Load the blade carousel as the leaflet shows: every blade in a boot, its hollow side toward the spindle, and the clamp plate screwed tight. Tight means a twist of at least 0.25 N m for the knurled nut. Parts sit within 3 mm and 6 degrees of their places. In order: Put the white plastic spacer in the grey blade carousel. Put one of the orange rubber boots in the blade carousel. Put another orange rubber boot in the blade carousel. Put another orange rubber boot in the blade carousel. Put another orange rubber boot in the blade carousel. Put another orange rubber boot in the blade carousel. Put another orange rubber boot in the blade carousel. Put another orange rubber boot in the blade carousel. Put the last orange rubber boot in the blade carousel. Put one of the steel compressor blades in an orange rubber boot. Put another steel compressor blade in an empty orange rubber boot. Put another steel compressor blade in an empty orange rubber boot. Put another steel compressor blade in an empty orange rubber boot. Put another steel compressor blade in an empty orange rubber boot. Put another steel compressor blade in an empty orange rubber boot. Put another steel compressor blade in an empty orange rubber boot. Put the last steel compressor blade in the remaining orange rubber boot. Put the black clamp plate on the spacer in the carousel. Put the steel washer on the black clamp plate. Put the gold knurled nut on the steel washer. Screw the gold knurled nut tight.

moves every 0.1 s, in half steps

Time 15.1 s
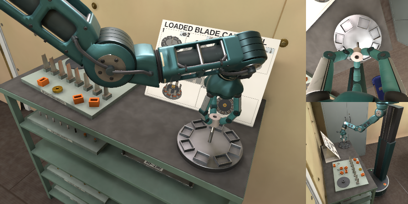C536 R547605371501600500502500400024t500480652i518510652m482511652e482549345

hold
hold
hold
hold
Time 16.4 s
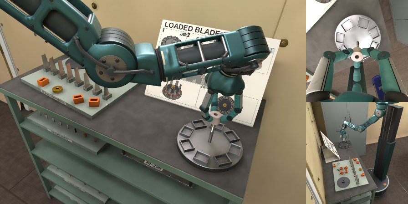C536 R547603371501600500502500400025t500480652i518510652m482511652e482549345

R504506496500500503500
R504508496
R503510497
R500512500
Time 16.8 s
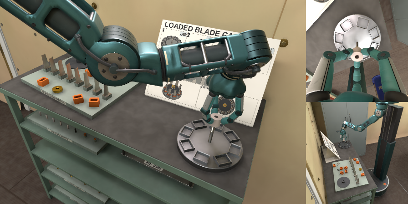C536 R548605371499600500502500400025t500480652i518510652m482511652e483548345

R501512501
R500510503
hold
hold
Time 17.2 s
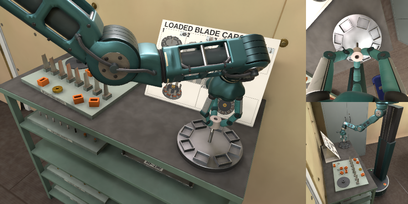C536 R548606371499600500502500400025t500480652i518510652m481511652e483548345

R500504500
R500518500
R500536503
R499548501
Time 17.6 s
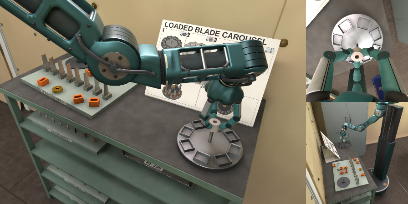C536 R548610371499600500502500400025t500480652i518510652m481511652e483548345

R500552500
R500548500i482491491m518489490
R500540500i482491491m518489490
R500528500i482491491m518489490
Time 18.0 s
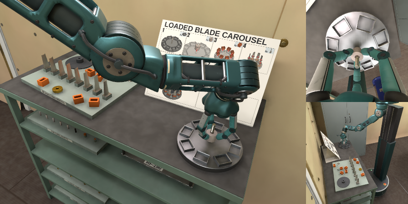C536 R548621371499600500502500400024t500481652i518510652m481511652e485546345

R500518500i482491491m518488490
Ri482491491m518489490
Ri482491491m518489490
Ri482491491m518488490
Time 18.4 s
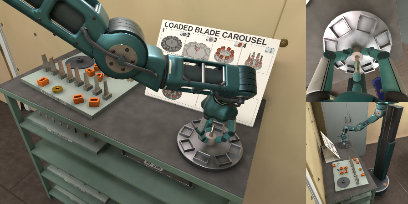C536 R548623371499600500502500400024t500481652i518510652m481511652e486544345

Ri482491491m518489490
Rt500510495i486493493m514491493
Rt500503499i495498498m505497498
R499500501t500499500i501500500m499500500
Rt500499500i501501500
R500500500t500498500i501501500m499501500
R500496500t500498500i502501500m498501500
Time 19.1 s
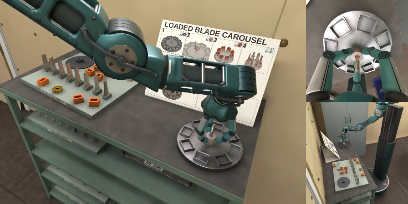C536 R548623371499600500502500400029t500479652i520512652m479512652e486545345

R500492500t500494500i505503500m495503500
R500478500t500492500i507504500m493504500
R500462500t500493500m495503500
R497446500t500495500
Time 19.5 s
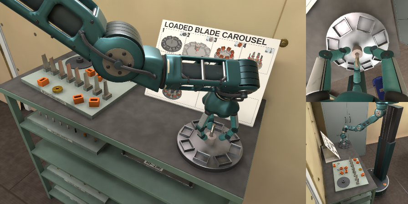C536 R548618371500600500502500400043t500471652i526515652m474515652e485547345

R496436499
R493432502500496500500
R488434505500494500500
R469446510500492500500
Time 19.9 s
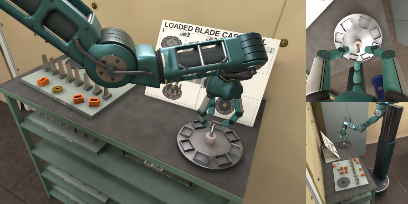C536 R546604371500600500504500400046t500469652i527516652m473516652e482549345

R449462516500490500500
R432474523499486501500
R422482525499484501500
R411488531499484501500
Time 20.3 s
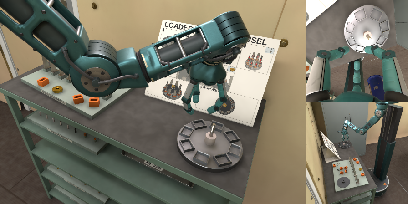C536 R535598375501600500512500401046t500469652i527516652m473516652e472557346

R403496537501482501500
R393504542501480501500
R384510544499480501500
R377514546499480501500
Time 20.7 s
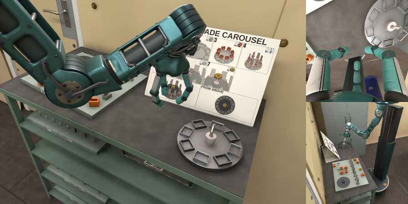C536 R510598384501600500528500404046t500469652i527516652m473516652e457565348

R377518546500480503500
R380522546501482501500
R384526547501482501500
R390530547500482503500
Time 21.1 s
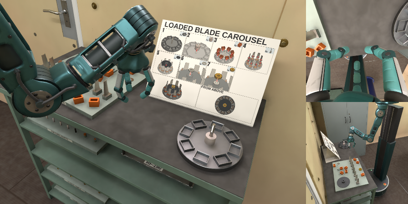C536 R484602394501600500541500409046t500469652i527516652m473516652e439571347

R395532546500484503500
R404530546501486501500
R412528545501486501500
R425528546501488501500
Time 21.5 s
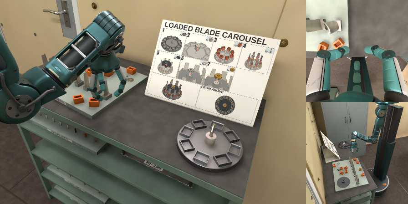C536 R462608404500600500551499414046t500469652i527516652m473516652e429573343

R438528544501490501500
R451524537501494501500
R466518529501496501500
R483510517
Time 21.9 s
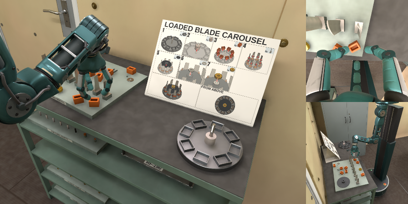C536 R452613411500600500556499417046t500469652i527516652m473516652e427573343

hold
R500500500
hold
R500502500
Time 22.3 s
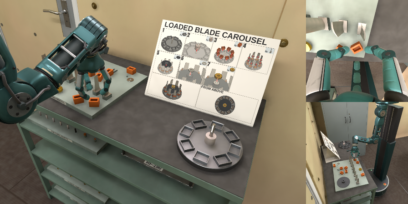C536 R451614412500600500556500417046t500469652i527516652m473516652e427573343

R499510501
R499520501
R499530501
R499532501
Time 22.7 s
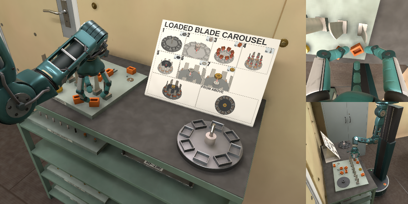C536 R450617413500600500556500417046t500469652i527516652m473516652e426573343

R500530500
R499524499
R499514499
hold
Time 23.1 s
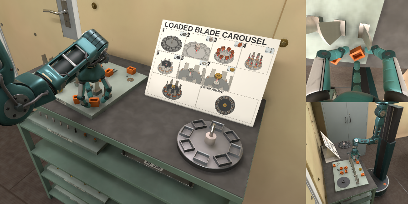C536 R450623413500600500556500417046t500469652i527516652m473516652e426573342

hold
hold
Rt500504500i496498500m504497500
hold
Rt500504500i496498500
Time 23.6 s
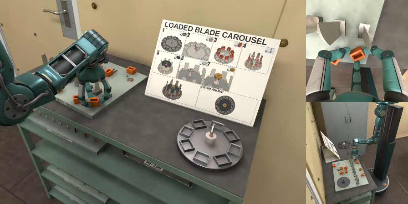C536 R450623413500600500556500417039t500472652i524514652m476514653e426573342

Rt500504500i496498500m504497500
Rt500504500i496498500m504497500
Rt500504500i496498500m504497500
Rt500504500i496497500m505497500
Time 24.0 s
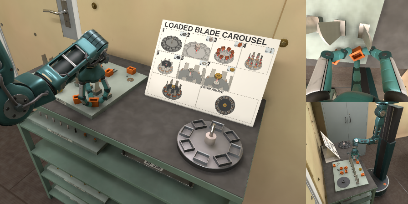C536 R450623413500600500556500417031t500476652i521512653m480512653e426573342

Rt500504500i499500500m501500500
R500496500t500503499i495497498m505497498
R499492499t500507497i490494495m511494495
R504486493500504500500t500510495i484491492m516491492
R512482481500508500500t500511495m515491492
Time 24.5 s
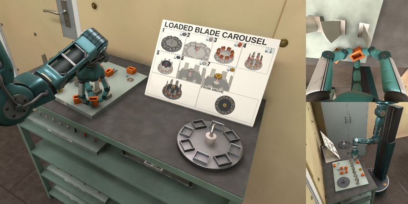C536 R450621412500600500555500417027t500478652i519511652m481511653e426573342

R525478469500514500500
R538478457500522500500m515491492
R551478449500528500500
R563476444500532500500t500511495i485492492
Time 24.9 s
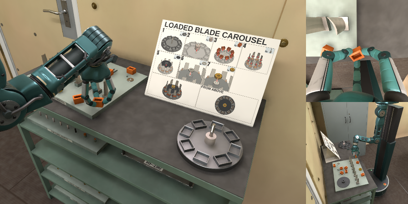C536 R457617405500600501545501410027t500478652i519511652m482511652e424573338

R576480441500538500500
R586486439499542499500
R594492442499546499500i486492493
R599496446499548499500
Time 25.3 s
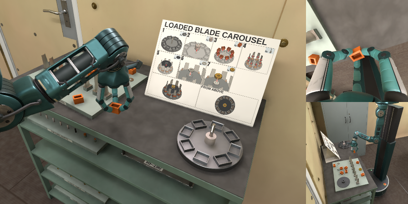C536 R473613392500600502517502401026t500478652i519511652m482511652e425573338

R604500448499550499500
R607504448499550499500
R606508447499550499500
R603514447497550500500
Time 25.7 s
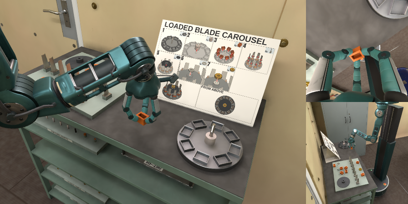C536 R498614379500600502476501403026t500478652i519511652m482511652e434572341

R599514451497548500500
R594512457499544499500
R584510462497540497500
R573512469497536497500
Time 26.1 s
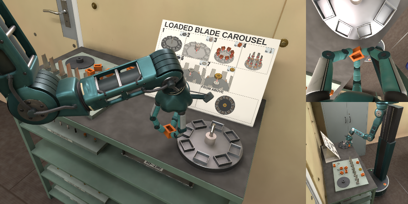C536 R516616371499600501448500414026t500478652i519511652m482511652e445570342

R559512475500530497500m516490491
R547510480500522497500
R532506485499514499500
hold
